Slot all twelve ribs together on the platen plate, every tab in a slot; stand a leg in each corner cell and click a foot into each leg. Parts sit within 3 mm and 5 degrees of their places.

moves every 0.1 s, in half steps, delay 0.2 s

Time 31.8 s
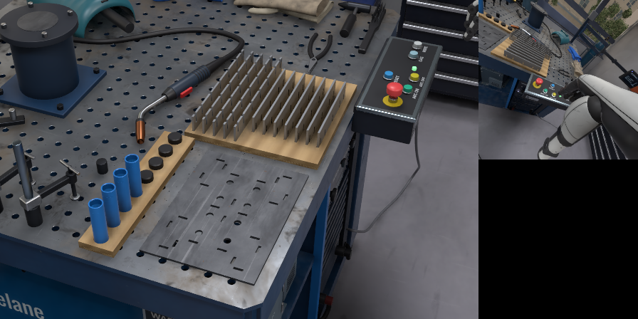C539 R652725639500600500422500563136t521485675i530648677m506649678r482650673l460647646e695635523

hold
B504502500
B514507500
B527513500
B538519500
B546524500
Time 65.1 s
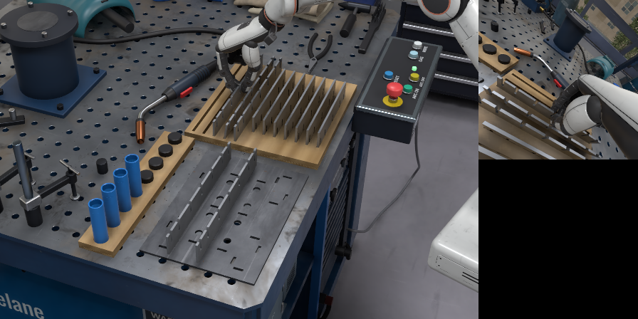C539 R500767658503600499407504537003t521552677i534576678m509576678r486557594l470555584e601665585

R502496499t503527489m499488494r500500496l501501496
R500492500t503526490i497487495m499487494r500500496l501501496
R499486498r500500496
R500478500501500502500r500501496l500501497
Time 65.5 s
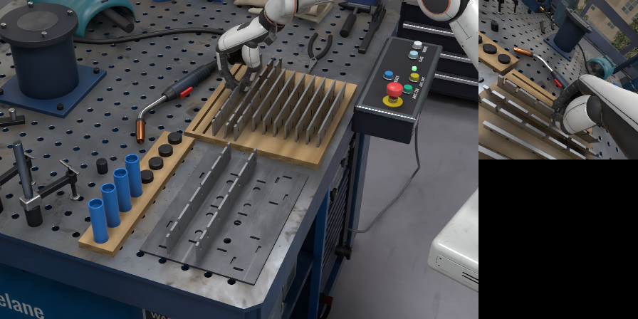C539 R500767658504600499407504537000t521556676i534577678m509577678r486557589l470556580e601665585

R502466499502500506500r499501496l500501497
R504460499504500509500
R504454499504502511500r499501496l500501497
R506460498504502511500
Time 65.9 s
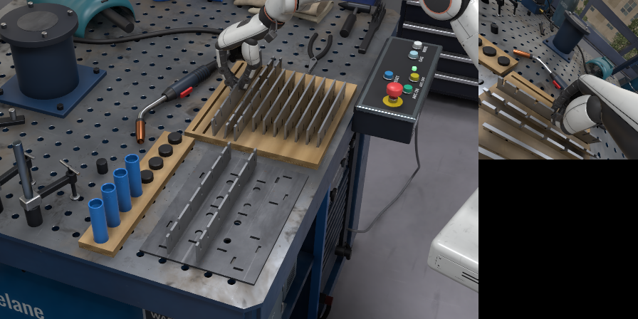C539 R500763658501600500407501537000t521556676i534577678m509577678r486557584l470558576e603662584

R504474499501500508500
R504486499r500502498l500501498
hold
R502494499500500500500
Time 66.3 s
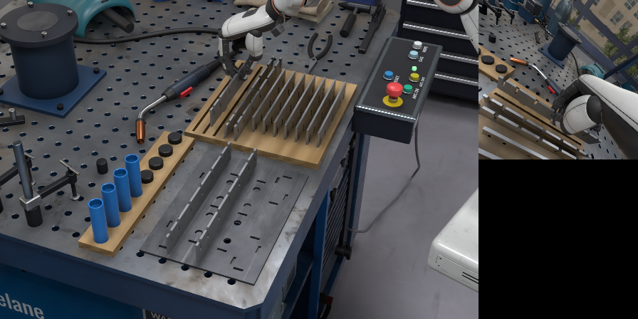C539 R500757658494600502407494537000t521556676i534577678m509577678r486558581l469558573e605659582

Rr500502499
hold
R504490499
R504474499
R503454497
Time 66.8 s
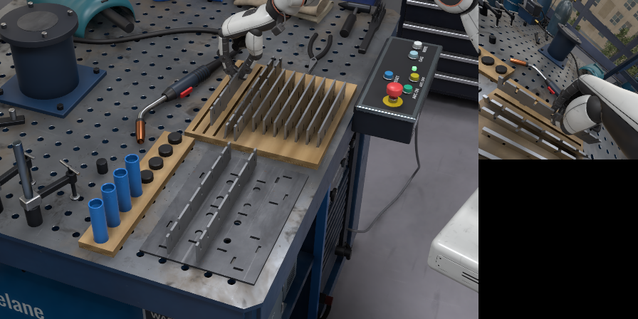C539 R500757658495600502407494537000t521556676i534577678m509577678r486561579l469559572e605659582

R503434481
R507426458
R514442428
R518466403
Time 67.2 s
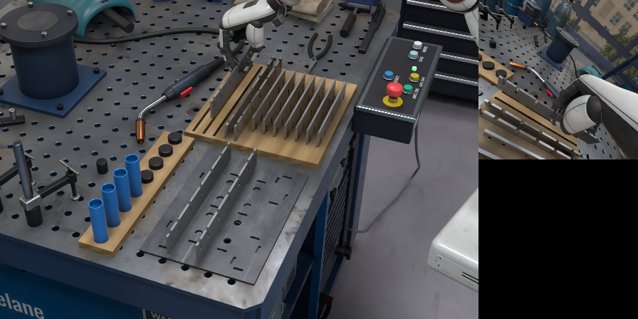C539 R501746654494600502407494537000t521556676i534577678m509577678r486561579l469559572e609654577

R520486391
R519492389
R520496391497498499500
R520496391
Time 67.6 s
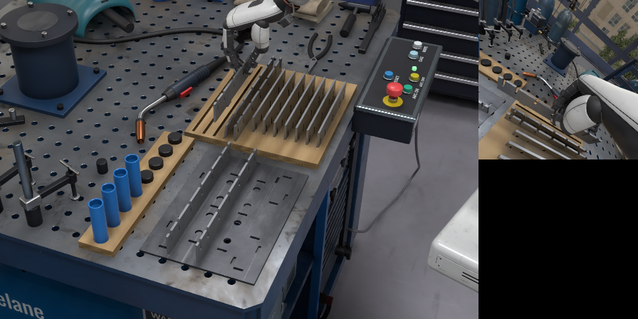C539 R504742635494600503408493537000t521556676i534577678m509577678r486561579l469559572e617644563

R521496391
R521494391
R520496391
R520496393
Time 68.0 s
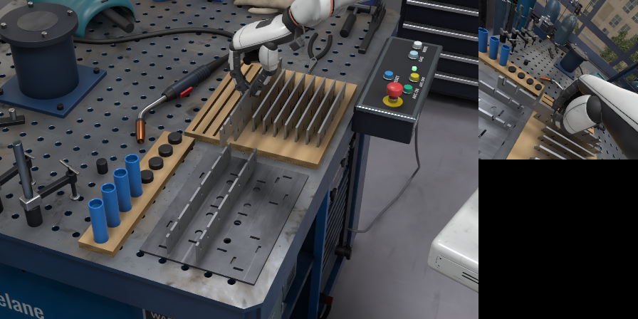C539 R508742611493600502407493537000t521556676i534577678m509577678r486561579l469559572e627638552

R520496393495498498500
R520494393
R521494391
R521494389
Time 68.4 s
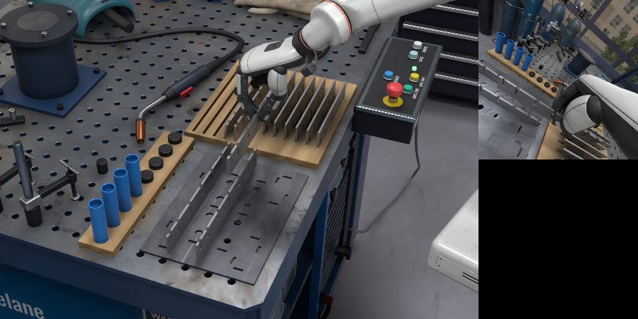C539 R512742588494600501407494537000t521556676i534577678m509577678r486561579l469559572e636636544

R520496391
R519502396
R519520400
R518544414
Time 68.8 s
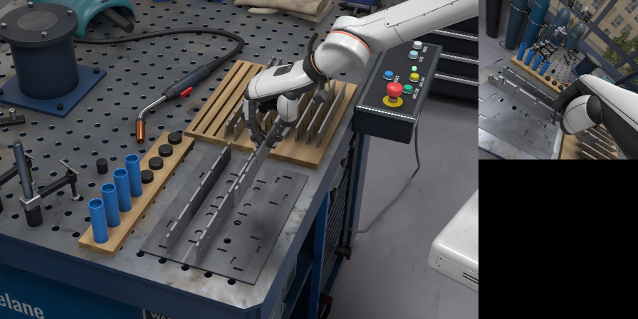C539 R516742564494600501407494537000t521556676i534577678m509577678r486561579l469559572e645635539

R512568444
R507580474
R503570490496500500500
R503548497
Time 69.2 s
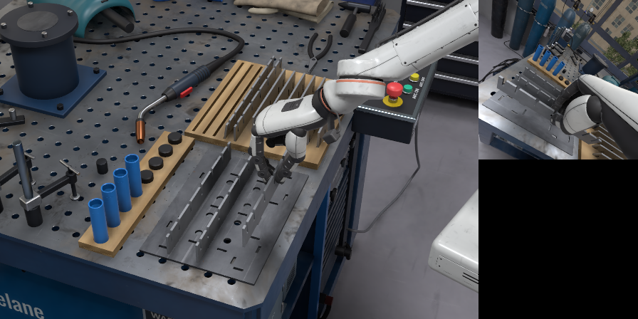C539 R519753549494600501407494536000t521556676i534577678m509577678r486561579l469559572e640635539

R503526501
R505514502
R503508501
R503504501t502525490m499487493
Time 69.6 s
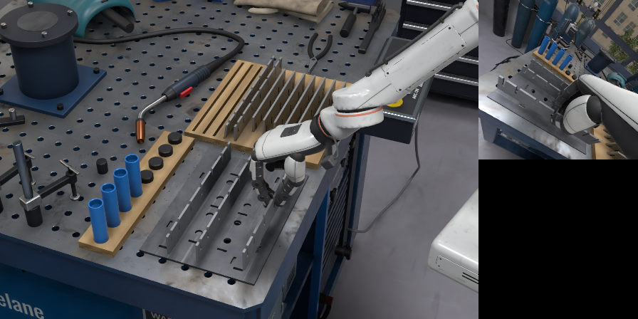C539 R519764548495600500407495536000t521556676i534577678m509577678r486561579l469559572e635636539

hold
hold
hold
hold
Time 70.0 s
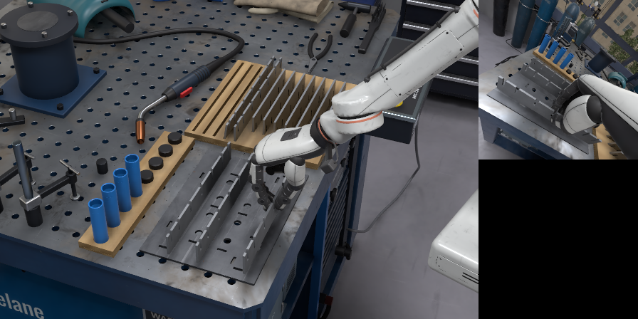C539 R519765548494600499407495536000t521556676i534577678m510577678r486561579l469559572e634636539

hold
R503496503
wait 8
R503496501
R503498501499500503500
R501502504
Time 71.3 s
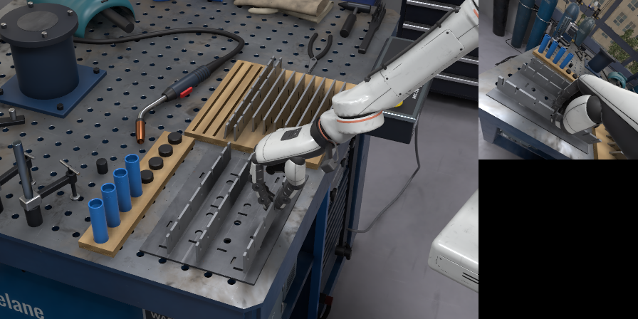C539 R519765548494600499407495536000t521556676i534577678m510577678r486561579l469559572e634636539

R503504503
R503504501
R502504499
R502502499
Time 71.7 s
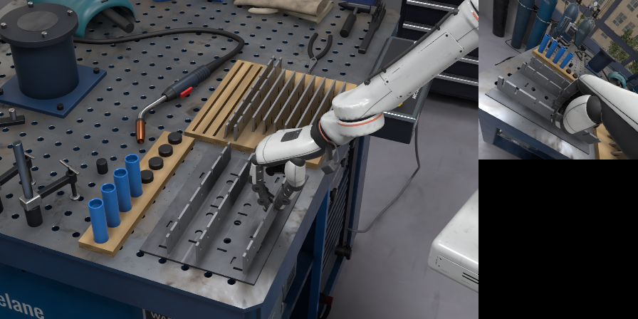C539 R519767549494600499407494536000t521556676i534577678m510577678r486561579l469559572e633636539

R503502501
R504502500
R504502500
hold
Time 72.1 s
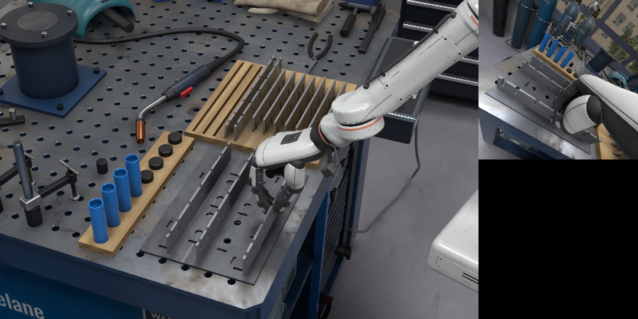C539 R519768549494600499407494536000t521556676i534577678m510577678r486561579l469559572e631636539

R503498501
hold
hold
R503494501
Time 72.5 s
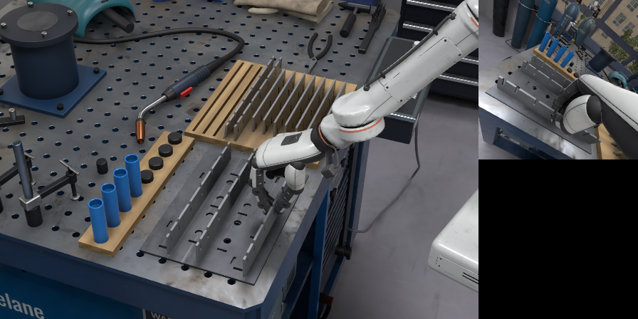C539 R519768549493600499407494536000t521556676i534577678m510576678r486561579l469559572e631636539

hold
hold
hold
R503500501t501521492i497489496m498489494
Rt501509497i499495498m499495498
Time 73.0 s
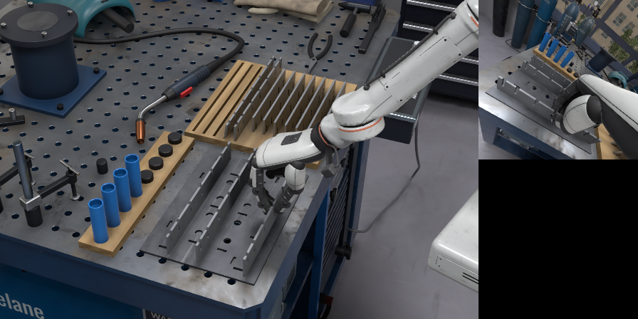C539 R519768549494600499407494536000t521556676i534577678m510577678r486561579l469559572e631636539

R503498501t500499500i500501500m500501500
Rt500499500m501501500
Rt500499500i500502500m501502500
Rt500499500i500502500m500502500
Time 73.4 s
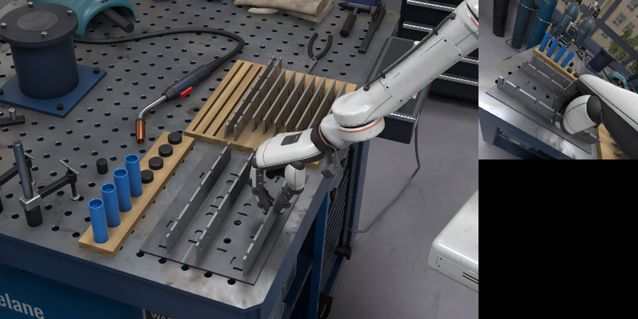C539 R519768549493600499407494536002t521554676i534578678m509578678r486561579l469559572e631636539

Rt500498500i500503500m500503500
hold
hold
Ri500501500m500501500r500498506l501498505
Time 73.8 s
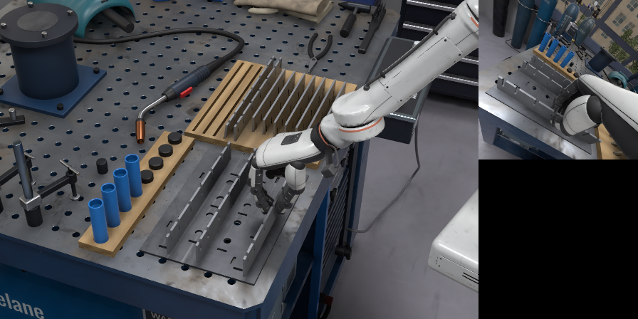C539 R519768549493600499407494536008t521552676i534581678m510581678r486561579l469559572e631636539

Rt500499500m499501500r500498505l500498504
R503492501r500497510l501497508
R502482499r500499506l500499504
R503466501r500500505
R501454504r500500503l500500502
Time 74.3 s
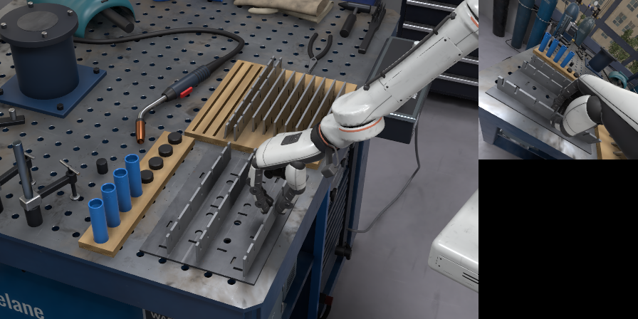C539 R519767549493600499407494537009t521551676i534582678m509582678r486558587l469556578e633636539

R499448524r500500503l501500502
R496452549l501500502
R494464571r500499502l501500502
R493482586499498498500r500499502l500500503
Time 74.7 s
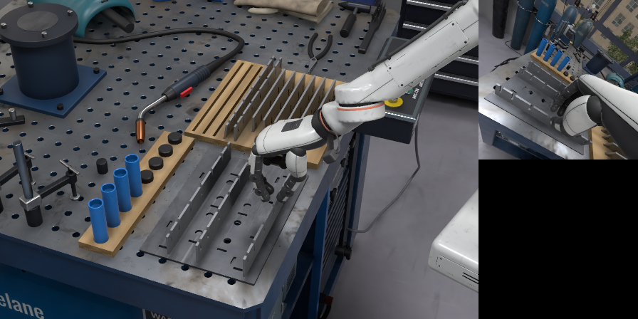C539 R519758552493600499407494537009t521551676i534582678m509582678r486558592l469556581e639635540

R491492596500500496500
R490496601l500499502
R491498602501500497500
R492498604501500497500
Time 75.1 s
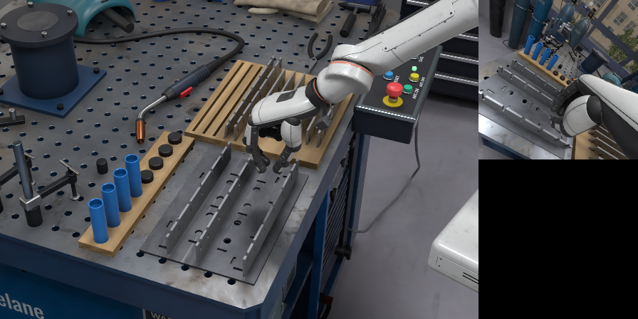C539 R516754571495600499407496536009t521551676i534582678m509582678r486557594l469556584e635636543

R489498610501500497500
R490498611
R492500611501500497500
R492500611
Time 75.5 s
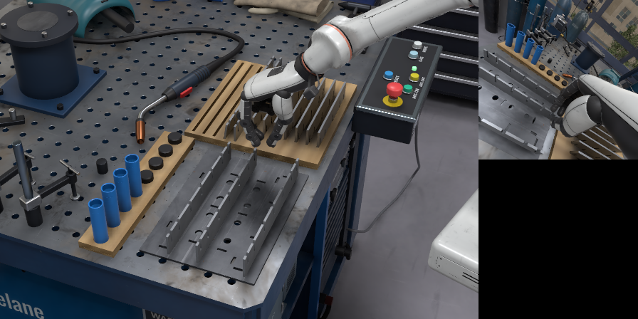C539 R513754594498600498407499536009t521551676i534582678m509582678r486557594l470555585e626638550

R489498610504502499500
R489498608504502499500
R489498608501500497500
R491498607501500497500
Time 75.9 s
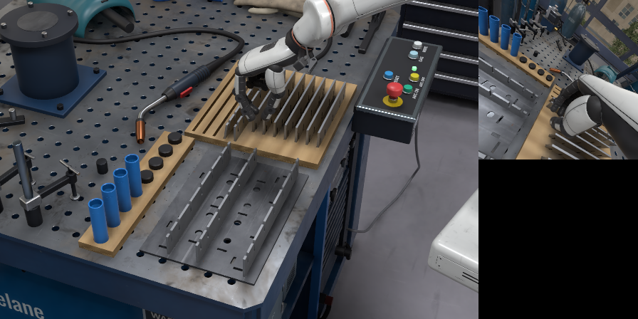C539 R511754618500600498407501536009t521551676i534582678m509582678r486557594l470555585e618643561

R491498607
R491498602502502499500
R492500594
R493504569
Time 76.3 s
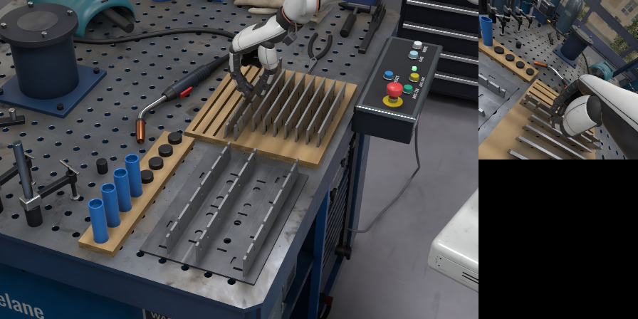C539 R508754642503600498407504536009t521551676i534582678m509582678r486557594l470555585e610652574

R496508545
R499510520
R502512506
R502510499503500501500
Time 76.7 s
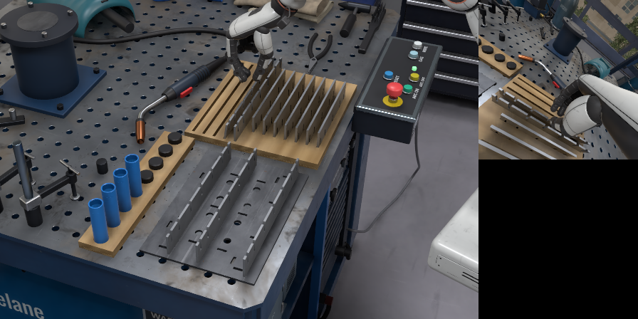C539 R507756655503600497407504537009t521551676i534582678m509582678r486557594l470555585e607657581

R501504497
R502500499
R502498499
hold
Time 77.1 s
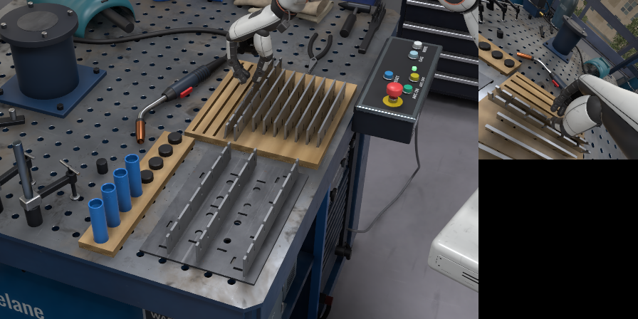C539 R507758656503600498407503537009t521551676i534582678m509582678r486557594l470555585e607658581

hold
hold
hold
R501498497
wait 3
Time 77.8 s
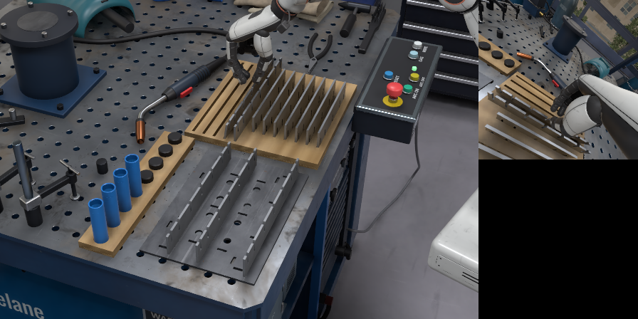C539 R506758655503600498407503537009t521551676i534582678m509582678r486557594l470555585e607657581

R503512497
R505526496
R503534497
R498530501
R497524499
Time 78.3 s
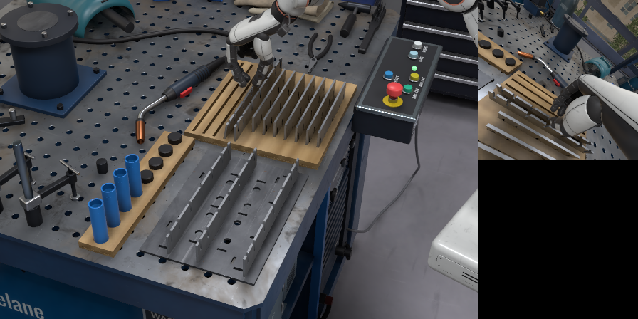C539 R507762655503600499407503537009t521551676i534582678m509582678r486557594l470555585e606658582

R500514500
R502504499
hold
hold
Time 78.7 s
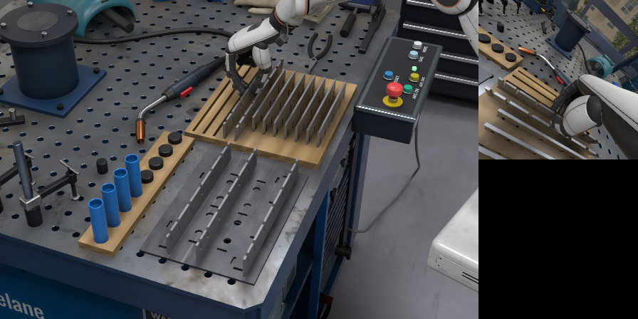C539 R506767655503600498407503537009t521551676i534582678m509582678r486557594l470555585e605660583

Rt500502500i500498500m500497500
Rt500504500i500495500m500495500
Rm500495500
Rt500504500i500495500m500495500
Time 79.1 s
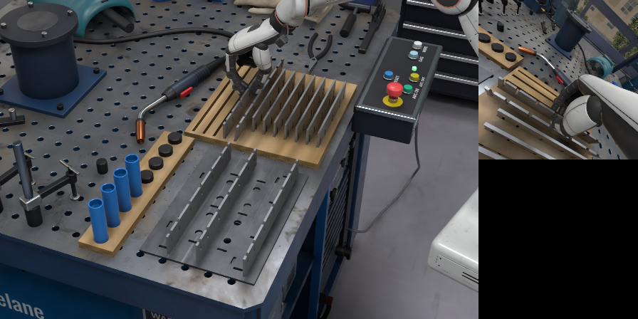C539 R506767655503600498407503537008t521552676i534581678m509581678r486557594l470555585e605660583

Rt501500500i500499500m500499500
Rt501510497i498495498m500495497r500500498l501501498
Rt502521492i497491496m499491495r500500496l501501496
Rt503529488i497488494m499488493
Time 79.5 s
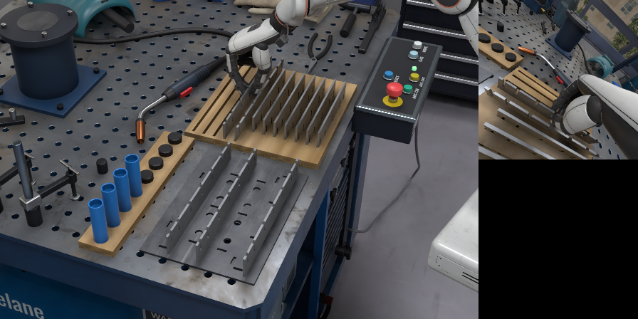C539 R506767655503600499407503537003t521553677i534577678m509577678r486557594l470555585e605660583

Rt503527489r500500496l501501496
R502496499i497487495m499487494r500500496l501501496
R502492499r500500496
R500486500r499501496l500501497
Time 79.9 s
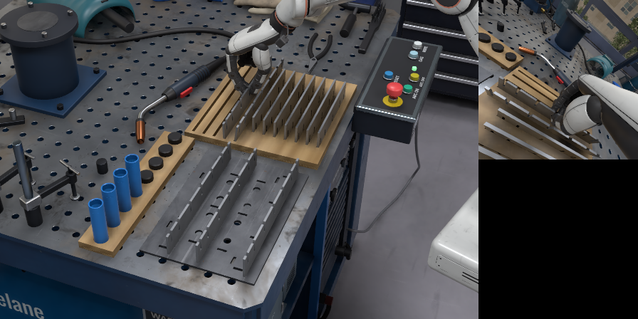C539 R506767655503600498407503537000t521556676i533576677m509577677r486557589l470557580e605660583

R500478500r499501496l500500497
R502466499504500505500
R504458499506500509500i498487495m499487493r500501496l500501497
R506456498504500511500
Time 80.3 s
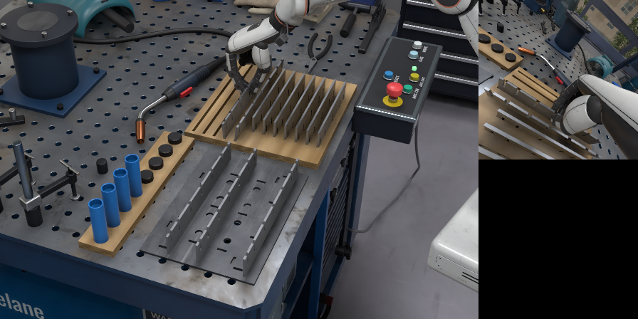C539 R506765655503600499407503537000t521556676i533576678m509576678r486557584l470558576e606658582

R504462500502500510500
R504476500500500506500r500502498l500501498
R502486499501500504500
R501492497
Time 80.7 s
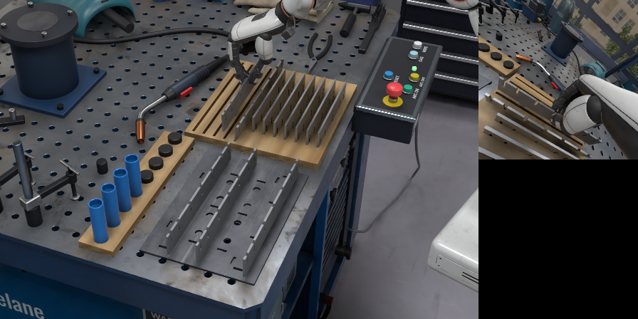C539 R506757655495600502407495537000t522556676i534576678m510576678r486558581l469559573e609655579

Rr499502499
hold
hold
R502474499
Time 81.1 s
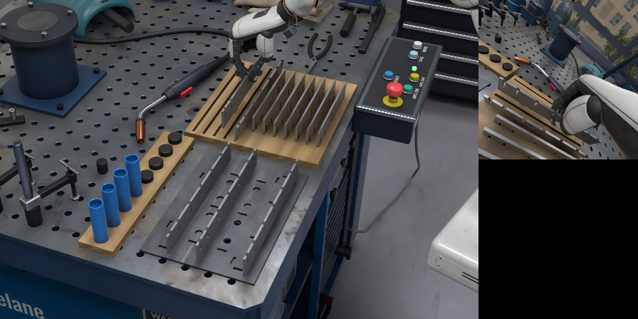C539 R506757655494600503407494537000t522556676i534576678m510576678r486561579l469559572e609654579

R501454497
R496432484
R491426465
R478442438
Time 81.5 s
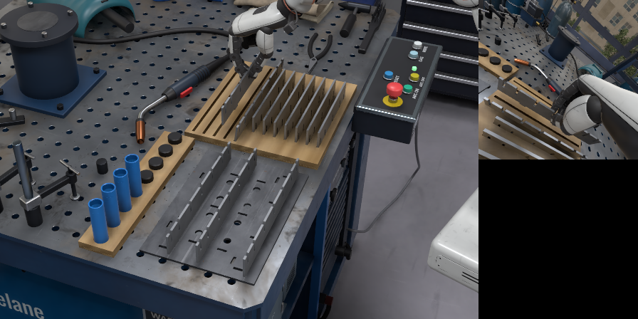C539 R506751655494600503407494537000t522556676i534576678m510576678r486561579l469560572e611652576

R467466412497500499500
R462486399
R462492399
R463494401497498499500
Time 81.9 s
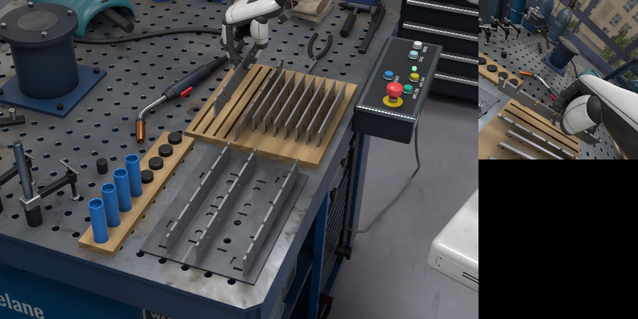C539 R500741640494600502407494537000t522556676i534576678m510576678r486561579l469560572e613647568

R463494401
R463494401497500499500
R462494399497500499500
R463494401497498499500
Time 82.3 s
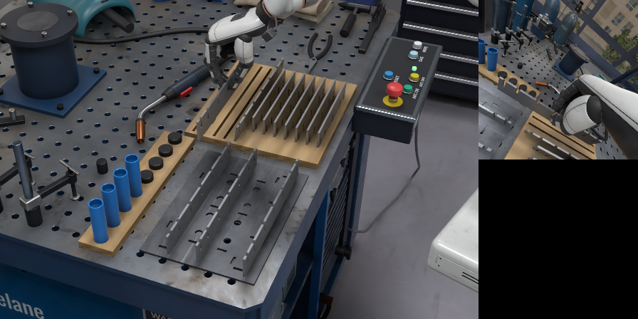C539 R492741618495600501407495537000t522556676i534576678m510576678r486561579l469560572e612645560

R464494403497498499500
R466492402
R464494403
R463496401496498500500
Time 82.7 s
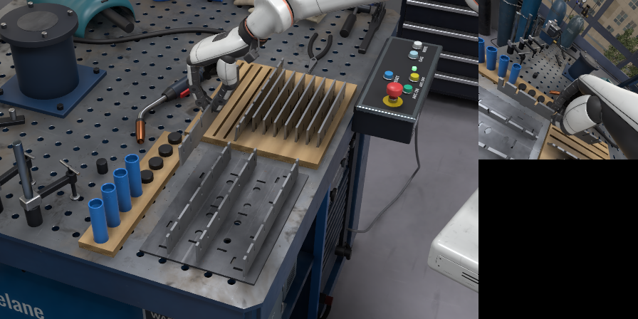C539 R483741596496600500407497536000t522556676i534576678m510576678r486561579l469560572e609645553

R464502403
R470526413
R476550428
R487570456498500501500
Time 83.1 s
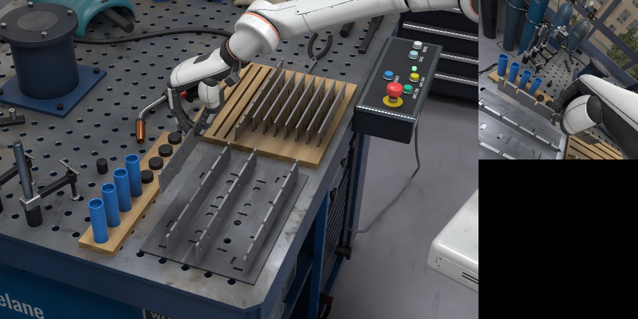C539 R475743575497600498407498536000t522556676i534576678m510576678r486561579l469560572e604647548

R495576481
R503562497
R504540500
R503520503
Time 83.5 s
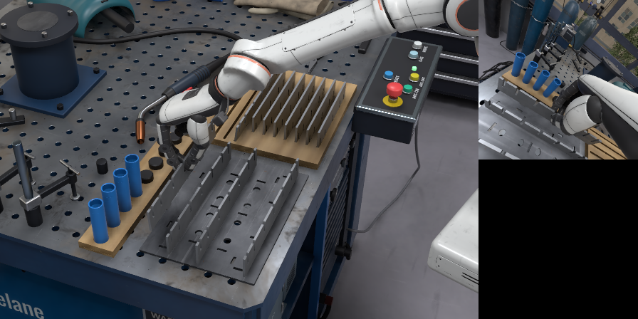C539 R471759566498600498407499536000t522556676i534576678m510576678r486561579l469560572e598651547

R503512503
R504504500
R504500500
hold
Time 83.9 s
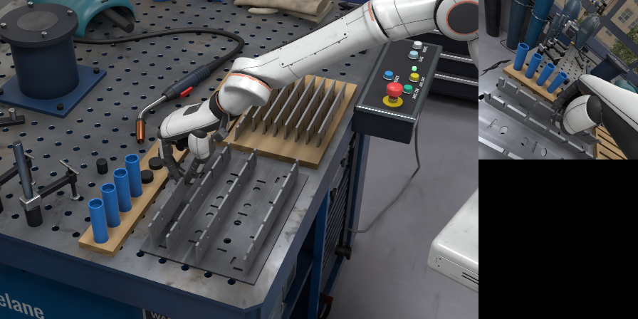C539 R471764566497600498407498536000t522556676i534576678m510576678r486561579l469560572e596652547

hold
hold
hold
hold
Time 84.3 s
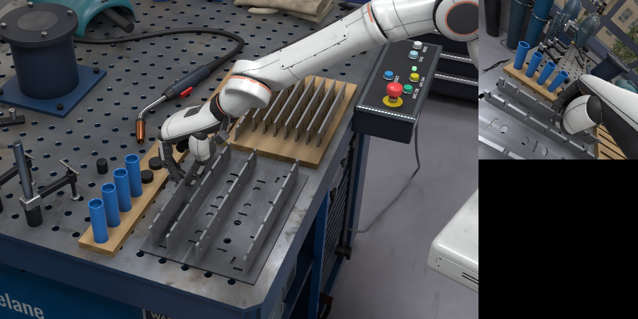C539 R472765566497600498407498536000t522556676i534576678m510576678r486561579l469560572e596652547

R503492501
hold
hold
R504494500
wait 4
